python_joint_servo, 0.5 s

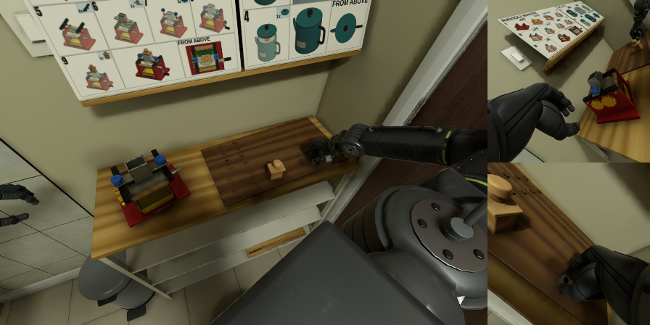R joints 96 106 -130 102 59 -22 31, 347 -555 34, 0 0 -100, 97 -24 0, 7, tips 13 25 104, 13 53 105, 5 37 59, -9 33 53, -18 33 47. L joints 76 62 -87 95 134 -30 -60, 568 183 199, 23 -39 -89, -45 77 -45, 20, tips 12 -23 104, 18 -56 105, 3 -55 105, -10 -56 102, -23 -58 92. Torso joints 741. Base. Head -38 50. Camera 113 -48 608, 51 -40 -76, -62 -79 0
right.servo_j([1.673, 1.849, -2.274, 1.774, 1.022, -0.382, 0.542])
right.gripper.move(0.007)
right.move_thumb(0.013, 0.025, 0.104)
right.move_index(0.013, 0.053, 0.105)
right.move_middle(0.005, 0.037, 0.059)
right.move_ring(-0.009, 0.033, 0.053)
right.move_little(-0.018, 0.033, 0.047)
left.servo_j([1.322, 1.076, -1.513, 1.652, 2.342, -0.525, -1.046])
left.gripper.move(0.020)
left.move_thumb(0.012, -0.023, 0.104)
left.move_index(0.018, -0.056, 0.105)
left.move_middle(0.003, -0.055, 0.105)
left.move_ring(-0.010, -0.056, 0.102)
left.move_little(-0.023, -0.058, 0.092)
torso.move(0.741)
base.move(0.000, 0.000, 0.000)
head.move(-0.664, 0.868)

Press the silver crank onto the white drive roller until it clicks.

right.servo_j([1.596, 1.867, -2.168, 1.804, 1.065, -0.409, 0.510])
right.gripper.move(0.000)
right.move_thumb(0.014, 0.030, 0.103)
right.move_index(0.013, 0.048, 0.104)
right.move_middle(0.005, 0.036, 0.058)
right.move_ring(-0.009, 0.034, 0.051)
right.move_little(-0.018, 0.033, 0.046)
left.servo_j([1.321, 1.076, -1.513, 1.652, 2.342, -0.524, -1.047])
left.move_ring(-0.010, -0.057, 0.102)
left.move_little(-0.023, -0.059, 0.092)
head.move(-0.662, 0.867)
